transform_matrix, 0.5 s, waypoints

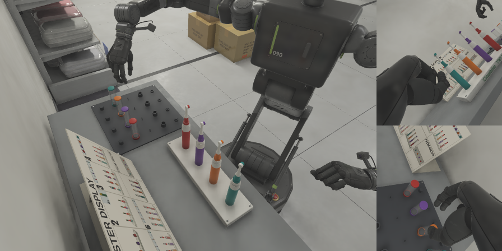R 427 -486 210, 0 1 -100, 95 33 0, 39, tips 15 20 124, 24 73 125, 7 73 125, -10 40 66, -21 39 60. L 387 249 118, 55 -57 -61, -24 59 -77, 0, tips 35 -65 102, 21 -42 64, 6 -40 64, -10 -38 59, -22 -37 55. Base. Camera 916 159 741, -57 -40 -72, -59 80 2
right matrix: -0.326 0.945 0.001 0.427 0.945 0.326 0.007 -0.486 0.007 0.003 -1.000 0.210; gripper: 0.039; thumb: 0.015 0.020 0.124; index: 0.024 0.073 0.125; middle: 0.007 0.073 0.125; ring: -0.010 0.040 0.066; little: -0.021 0.039 0.060
left matrix: -0.797 -0.245 0.552 0.387 -0.576 0.585 -0.571 0.249 -0.183 -0.773 -0.607 0.118; gripper: 0.000; thumb: 0.035 -0.065 0.102; index: 0.021 -0.042 0.064; middle: 0.006 -0.040 0.064; ring: -0.010 -0.038 0.059; little: -0.022 -0.037 0.055
base: 0.000 0.000 0.000

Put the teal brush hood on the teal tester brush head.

right matrix: -0.329 0.944 0.001 0.425 0.944 0.329 0.003 -0.601 0.002 0.002 -1.000 0.167; ring: -0.010 0.041 0.065; little: -0.021 0.039 0.059
left matrix: -0.797 -0.246 0.552 0.387 -0.576 0.585 -0.571 0.248 -0.183 -0.773 -0.608 0.118; thumb: 0.035 -0.065 0.101
